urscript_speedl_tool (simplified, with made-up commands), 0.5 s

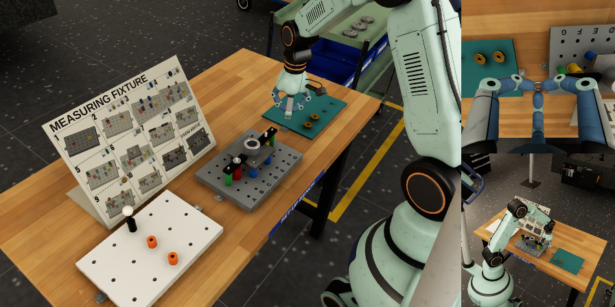R 182 658 883, 1 100 1, -94 1 -33, 16, tips 0 -16 132, 14 8 132, -14 8 132. Base. Camera 1619, 1 69 73, 100 -1 0

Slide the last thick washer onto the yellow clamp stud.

speedl(in_tool([0.071, 0.157, 0.020, 0.00, 0.01, -0.05]), a=5)
rq_move(254)
set_thumb([0.000, 0.000, 0.000])
set_index([0.000, 0.000, 0.000])
set_middle([0.000, 0.000, 0.000])
set_base([0.000, 0.000, 0.000])
